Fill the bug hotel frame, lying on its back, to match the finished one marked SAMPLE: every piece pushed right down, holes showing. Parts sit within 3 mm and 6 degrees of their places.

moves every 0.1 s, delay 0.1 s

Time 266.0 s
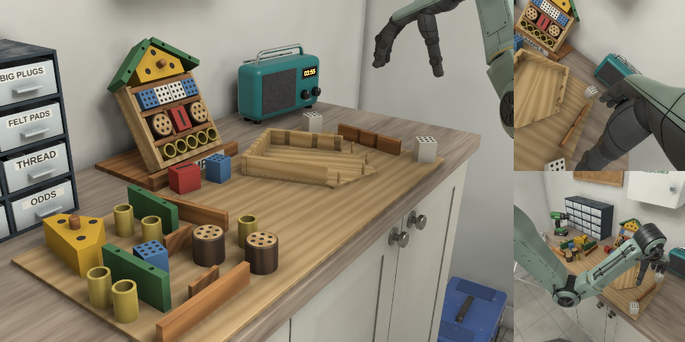C524 R580565538500600500423500564115t519487648i527625649m505626650r484626645e614564459

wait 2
Ri501500500m501500500r500488501
Ri502500500m502500500r500451492
Ri503500500m502500500r502430465
Rm502500500r503441438
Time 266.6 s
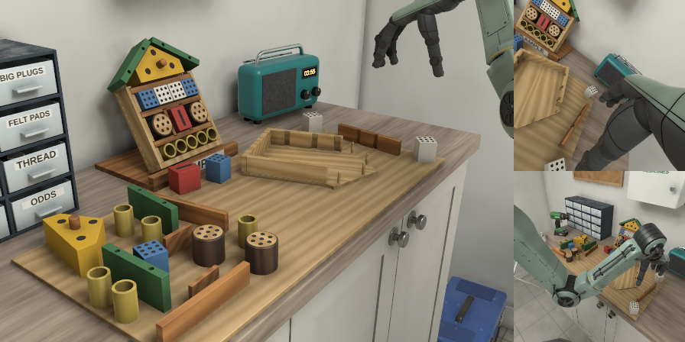C524 R580565538500600500423500564115t519487648i529625649m507626650r483591643e614564459

Rr503473445
Rr501495471
Rr500500491
Rr500500498
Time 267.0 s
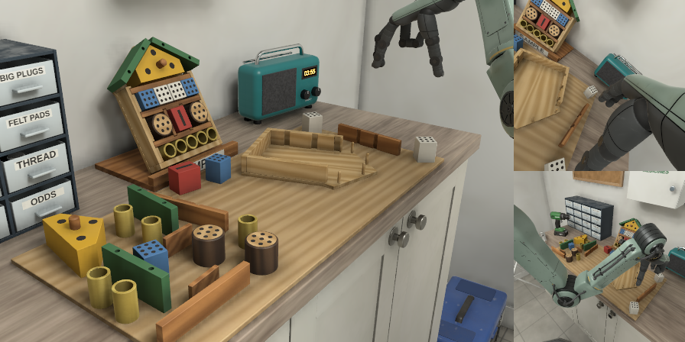C524 R580565538500600500423500564115t519487647i530625649m508626650r486548581e614564459

R497506502500502500500
R493515506500506500500
R490521509500513500500
R490521511500520500500
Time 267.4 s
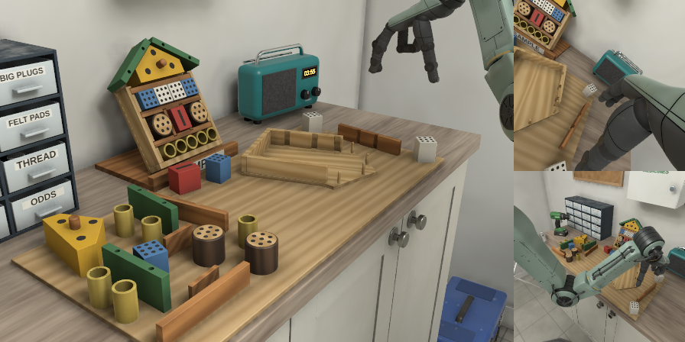C524 R578569540500600500428500569115t519487647i530625649m508626650r486548580e614565457

R490519509501524500500
R492516507501526500500i500499500
R493513506501526500500t500504501i500494501m500496500
R494511507501526500500t500507501i500491501m500493500
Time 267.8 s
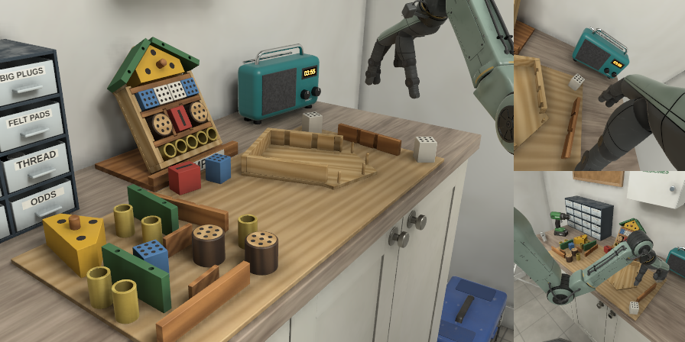C524 R574578544500600499462501592115t520488648i530623650m508625650r486548580e610568449

R494511506501527499500t500510501i500489500m500490500
R494511505501527499500t500510500i500490500m500490500
R494511505501526500500t500510500i500490500m500489500
R495510505501526500500t500510500i500490500m500489500
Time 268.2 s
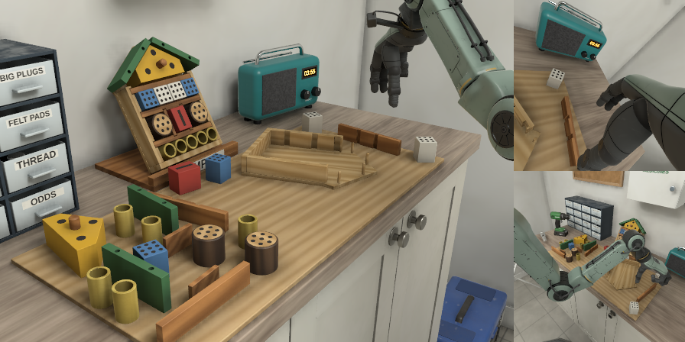C524 R571582546500600500497500600093t520499649i530610650m508614650r486548580e606568447

R495511505500526499500t500510500i500489500m500489500
R494512505500526499500t500511500i500489500m500489500
R494513505501526500500t500511500i500489500m500489500
R495514505501525500500t500510500i500489500m500489500
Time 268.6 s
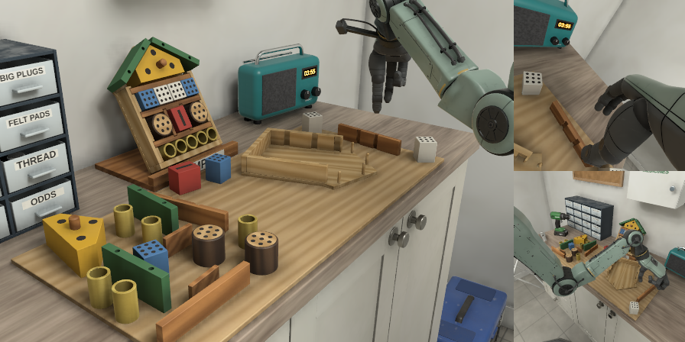C524 R569588548500600500537500593067t520512649i530596650m508599650r486548580e601566449

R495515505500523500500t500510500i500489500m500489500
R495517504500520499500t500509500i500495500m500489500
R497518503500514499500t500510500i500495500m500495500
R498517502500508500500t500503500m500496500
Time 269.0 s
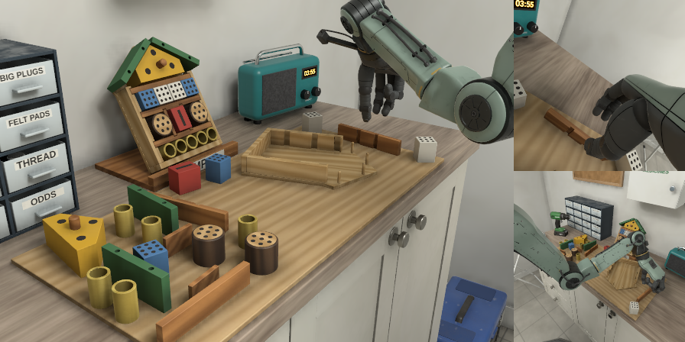C524 R567596550500600500567500575040t520526649i530585650m508585650r486548580e594563455

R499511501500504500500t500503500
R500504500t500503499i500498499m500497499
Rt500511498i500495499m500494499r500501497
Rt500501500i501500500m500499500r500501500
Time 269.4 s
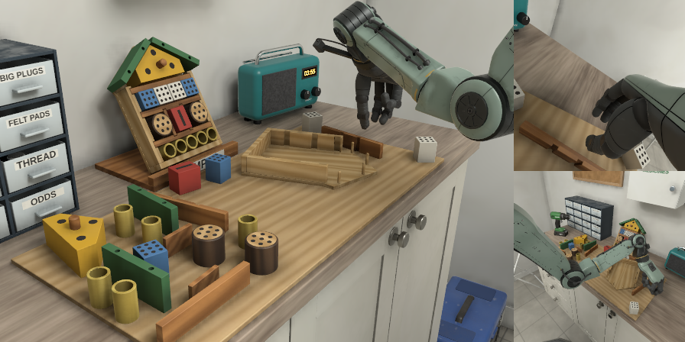C524 R567599550500600500569500572030t520531648i530581649m508581649r486548579e594562455

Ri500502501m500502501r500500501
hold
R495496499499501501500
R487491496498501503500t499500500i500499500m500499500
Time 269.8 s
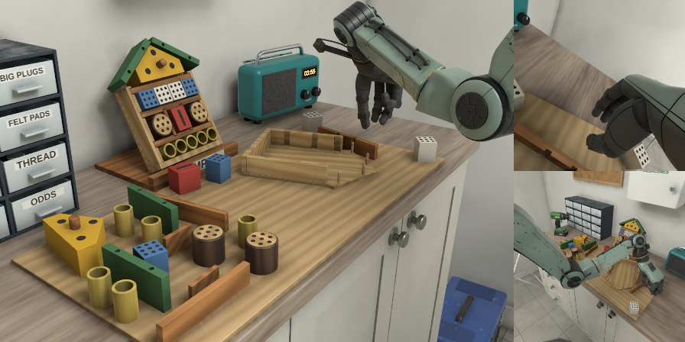C524 R566598550500600500570500572034t520530649i530582650m508583650r486548580e593562455

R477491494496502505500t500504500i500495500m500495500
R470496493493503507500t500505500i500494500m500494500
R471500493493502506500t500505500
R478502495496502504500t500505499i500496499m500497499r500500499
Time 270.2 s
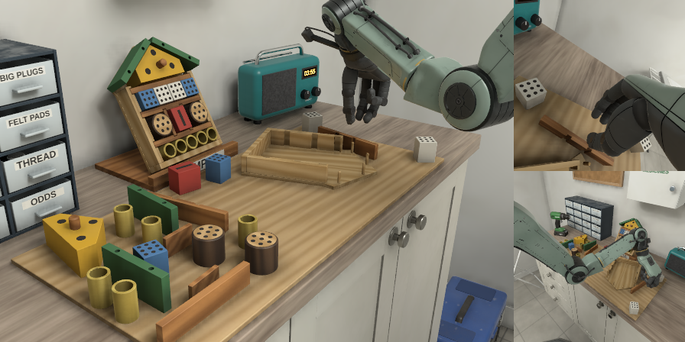C524 R554596546491599492571512569024t520534649i530577650m508577650r486548580e588559459

R488502497498501503500t501512497i499494498m500494498r500500497
R496501498t500500501i500501500m501500500r501500500
Rt500497501m500502501r500500501
Rm500503501
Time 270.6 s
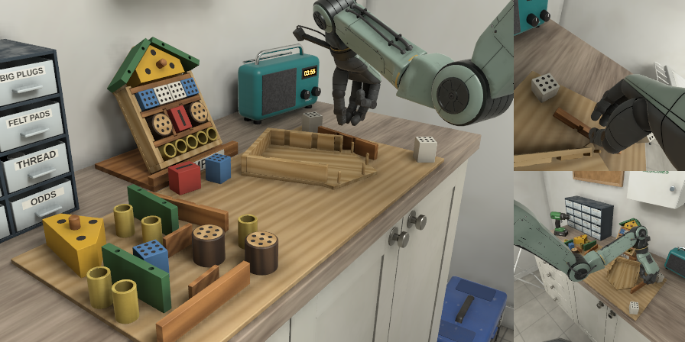C524 R551597545489599490572515568019t520538649i530576650m509576650r487548579e587558460

R500500500
R500507500t500499500
R500517500
R500522500
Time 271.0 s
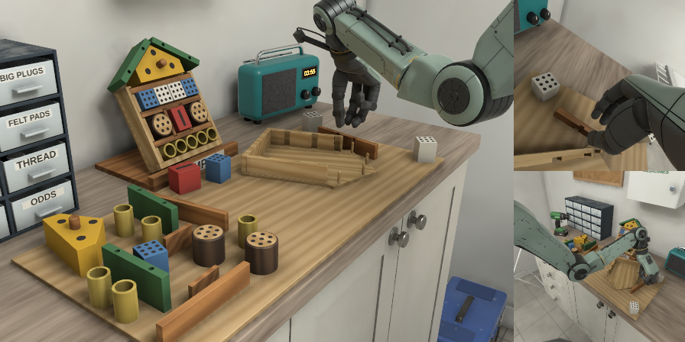C524 R551600546489599490572515568022t520536649i530577650m508576650r486548580e587558460

R500522500
R500515500
R500506499
hold
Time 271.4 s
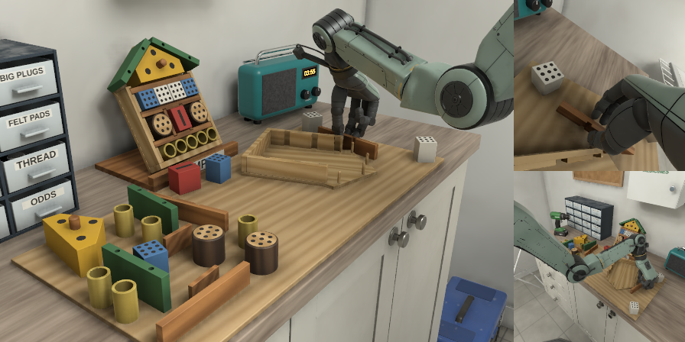C524 R551607546489599490572515568022t520536649i530577650m508576650r486548580e588559459

hold
Ri500499500
Rt500503500i500496500m500496500
Rt500505500i500495500m500495500
Ri500494500m500495500
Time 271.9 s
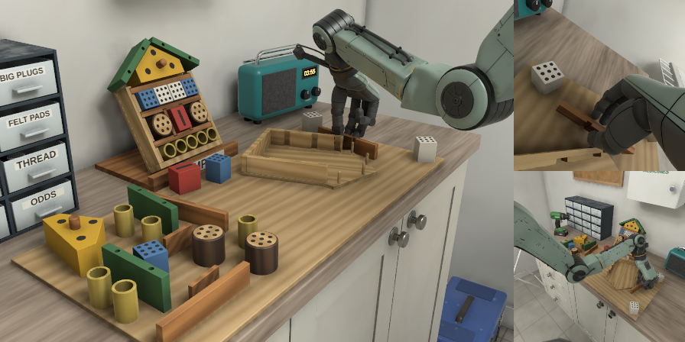C524 R551607545489599490572515568020t520536649i530575650m508576650r486548580e588559458

Rt500504500i500494500m500495500
Rt500504500i500494500m500495500
Rt500499500i500499500m500495500
Rt500506498i500497498m500498498
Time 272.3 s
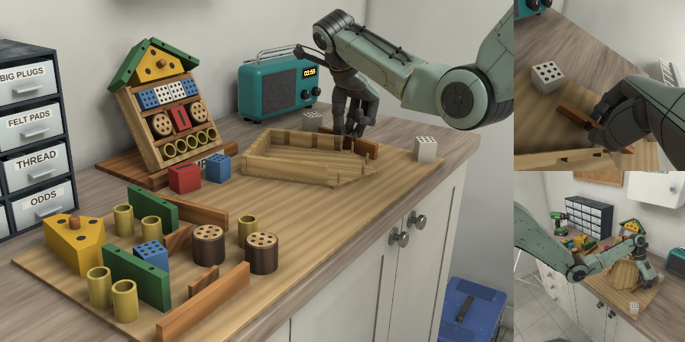C524 R551607545489599490572515568010t520540649i531569651m508569650r486548580e588559458

Rt501516495i499493497m499494497r500500497
Rt502525491i498489496m499491495r500500496
Rt503525491i498488496m499489495
R500494500i497487495m499488494r500500497
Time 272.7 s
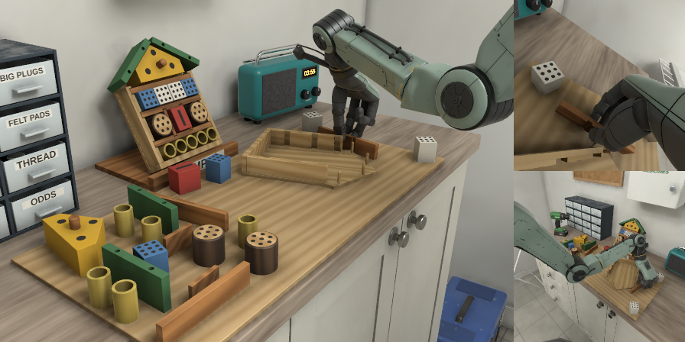C524 R551607545489599490572515568007t519542648i531568650m508569650r486549577e588559458

R500484500r500500497
R497472499500498500500r500500497
R493463497500494500500r500501497
R487465494500486499500r500501497
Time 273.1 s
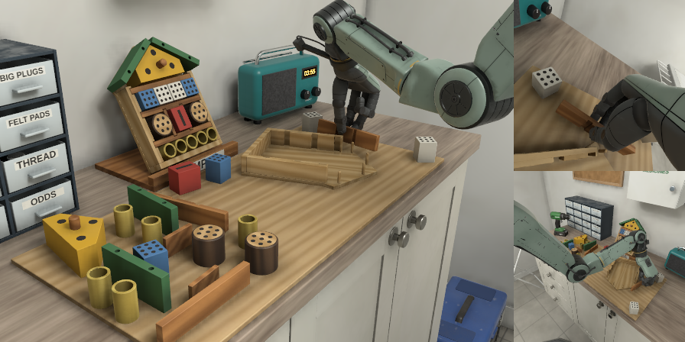C524 R550600545489599490571515569006t519543648i530568650m508568650r486549573e587559459

R482475492500478498500
R480485490500474498500r500501497
R480491490500474499500
R481494491501474500500
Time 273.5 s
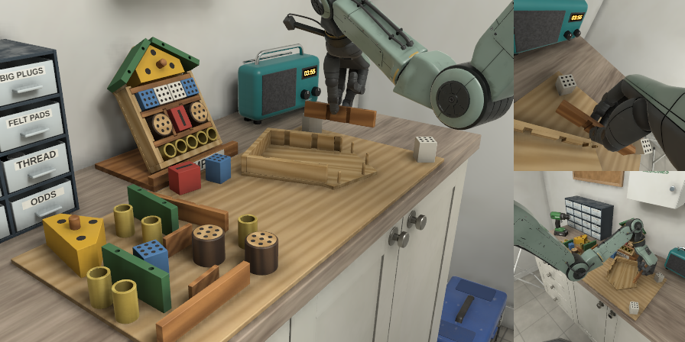C524 R543588541495599488548513587006t519543648i530568650m508568650r486550570e586559457

R482496491501473500500r500502498
R484498491501474499500
R484499492501474500500
R484500492501474500500
